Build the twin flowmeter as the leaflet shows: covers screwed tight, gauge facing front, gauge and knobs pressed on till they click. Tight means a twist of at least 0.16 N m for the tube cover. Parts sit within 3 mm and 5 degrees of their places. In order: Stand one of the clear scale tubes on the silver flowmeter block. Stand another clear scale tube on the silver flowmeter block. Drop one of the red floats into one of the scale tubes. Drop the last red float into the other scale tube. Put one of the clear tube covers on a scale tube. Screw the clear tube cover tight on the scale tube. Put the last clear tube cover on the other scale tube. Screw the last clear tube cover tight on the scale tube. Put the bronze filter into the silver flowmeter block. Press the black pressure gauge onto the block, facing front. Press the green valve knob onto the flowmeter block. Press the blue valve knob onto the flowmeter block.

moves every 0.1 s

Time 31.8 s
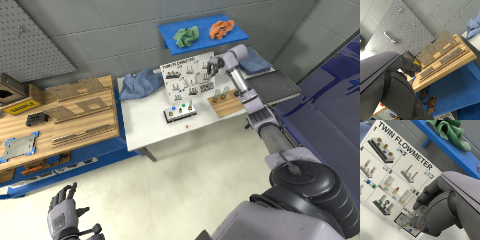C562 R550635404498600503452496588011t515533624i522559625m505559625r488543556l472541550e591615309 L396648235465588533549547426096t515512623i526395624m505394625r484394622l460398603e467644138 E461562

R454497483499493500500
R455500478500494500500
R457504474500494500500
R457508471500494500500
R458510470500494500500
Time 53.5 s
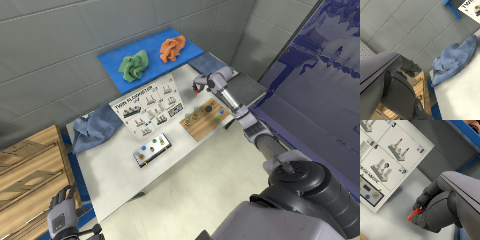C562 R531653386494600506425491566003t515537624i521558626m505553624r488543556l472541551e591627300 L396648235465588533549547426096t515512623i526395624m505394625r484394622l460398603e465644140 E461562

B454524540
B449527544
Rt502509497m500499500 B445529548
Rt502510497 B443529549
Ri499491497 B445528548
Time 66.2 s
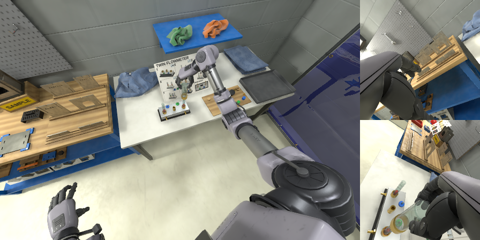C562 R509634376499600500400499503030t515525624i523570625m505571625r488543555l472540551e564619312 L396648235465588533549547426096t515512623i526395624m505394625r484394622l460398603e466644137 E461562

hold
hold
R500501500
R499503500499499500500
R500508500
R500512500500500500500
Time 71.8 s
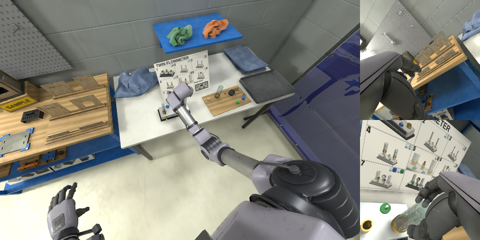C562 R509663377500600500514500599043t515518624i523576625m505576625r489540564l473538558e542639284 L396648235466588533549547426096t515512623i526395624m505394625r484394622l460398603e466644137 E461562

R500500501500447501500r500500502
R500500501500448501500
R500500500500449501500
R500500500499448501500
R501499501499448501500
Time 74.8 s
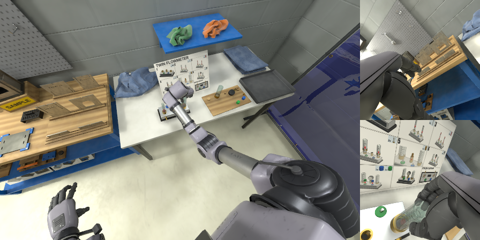C562 R509663377500600499555501583031t513523624i522569625m505568624r488543556l472540551e533635287 L396648235465588533549547426096t515512623i526395624m505394625r484394622l460398603e467644138 E461562

R497500502501552500500t505513497i499493499
R498500502500552500500t505515497m500496499
R498500502500545499500t506516496i499491498m500495499
R498500503500538499500
R498499502500533500500t505512498i499493499m500496499
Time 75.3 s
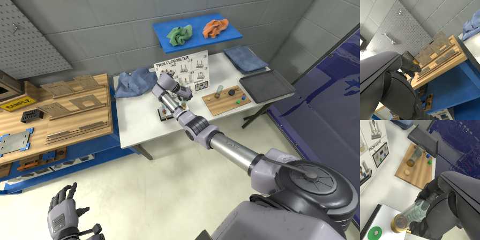C562 R509663377500600500599500511030t513524624i523570625m505569624r488543555l472540551e520614301 L396648235465588533549547426096t515512623i526395624m505394625r484394622l460398603e467644138 E461562

R499499502500522500500t501503500i500497500m500498500
Rt500499500i500499500m500500499
Rt500499500i500500499
R499500501500497501500t500499500m500500499
R499500502500484501500t501499500i500501500m500501500
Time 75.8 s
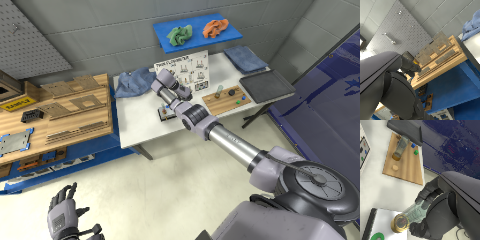C562 R509663377500600499600500494034t513523624i523572625m505571624r488543555l472540551e518605305 L396648235465588533549547426096t515512623i526395624m505394625r484394622l460398603e466644137 E461562

R499500501501471500500t501496500i500503500m500503500
R500500499501464500500t500496500i500504500m500503500
R500500500500457500500i500503500
R501500500500451500500t500498500r500500501
R501501500500449500500t501499500r500498505l500499504
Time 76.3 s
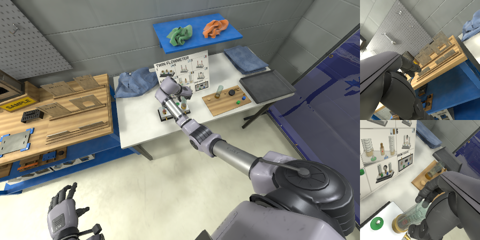C562 R508663377500600499578501562042t513519624i523576625m505575624r488543556l472540551e528629291 L396648235465588533549547426096t515512623i526395624m505394625r484394622l460398603e466644137 E461562

R501501500501448500500m500501501r500499505
R501500500501447501500t501499500r500499505l500499504
R501500500500449501500r500499505l500499504
R500500501500448501500r500499505l500499504
R500499501500448501500t501500500r500499504
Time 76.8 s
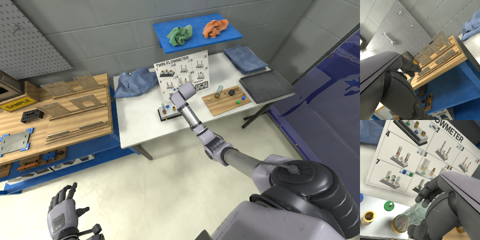C562 R509663377501600499492501600043t514518624i523576625m505576625r489541564l473538558e547640285 L396648235466588533549547426096t515512623i526395624m505394625r484394622l460398603e466644137 E461562

R500499500500447501500
R500499500500447501500
R500500500500449501500
R500500500499449502500l500500501
R501500501499449501500
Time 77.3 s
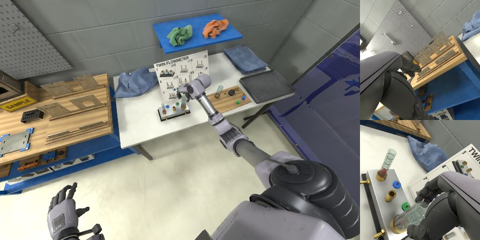C562 R509664377501600500412501548043t515518624i523576625m505576625r489540566l473538559e564635296 L396648235465588533549547426096t515512623i526395624m505394625r484394622l460398603e466644137 E461562

R501499501499448501500t500502500i500498500m500498500
R500498501499448501500t500504500i500495500m500495500
R500498501499454501500t500504500
R499499500498472501500t500504500i500495500m500495500
R500499499498490500500t500504500
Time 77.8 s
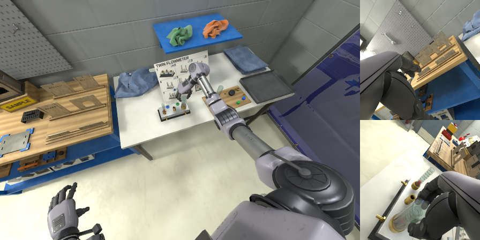C562 R509663377499600500405500467035t515521624i523571625m505571625r489540566l473538560e554618312 L396648235465588533549547426096t515512623i526395624m505394625r484394622l460398603e467644137 E461562

Rt500506499i500497499m500497499l500500499
R500500499500500500500t501515497i499493498m500494498r500500497l500500497
Ri499492498
Rt502517496i499492498m500494498r500500497
R500500500500505500500t503519495i499490498m500493498r500500497l500500498
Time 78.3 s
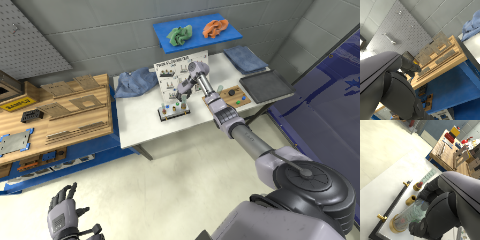C562 R509663377500600500406500466031t514523624i523570625m505568625r489540563l473538557e554618312 L396648235465588533549547426096t515512623i526395624m505394625r484394622l460398603e466644137 E461562

R500501500500524499500t503517496i499492498m500495498l500500498
R500501499500543500500t503514497i499493499m500496499r500500497l500500498
R500501499500551501500r500500497l500500498
R499501499500552501500i499492498l500501498
R499501499500552500500t502518496i499489498m500493498r500501497l500501498
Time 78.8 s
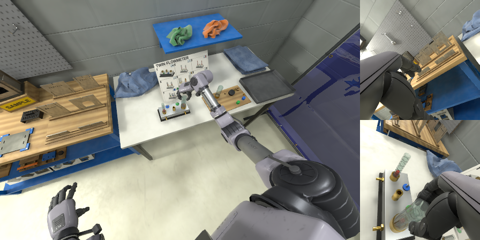C562 R509663377500600500407500538030t515523624i523570625m505567625r489540559l473538554e565633299 L396648235466588533549547426096t515512623i526395624m505394625r484394622l460398603e466644137 E461562

R498501499500553500500l500501498
R498501499500553500500t503516496i499490498m500494498l500501498
R498501499501552500500t504515497i499493498m500496499r500501499
R498501499501553499500t504512498i499494499m500497500l500501499
R497501500500553499500t504510498i500495499m500498500r500502499
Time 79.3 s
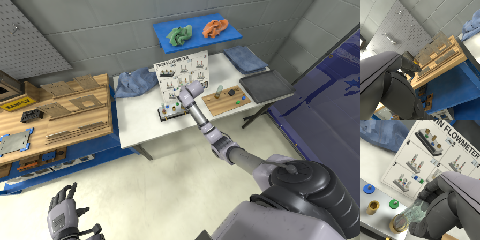C562 R510663377499600500481500598030t514522624i522569625m505567625r488542556l472540551e550641285 L396648235465588533549547426096t515512623i526395624m505394625r484394622l460398603e466644138 E461562

R497501500500552499500t504509498i500496499m500499499
R497501500500552499500t504508499
R496501500500553499500t504508499i500497500m499500500r500499501l500500501
R496500501500553499500t505512498i500495499m500498500
R497500501500552499500t505517497i499493499m500495499
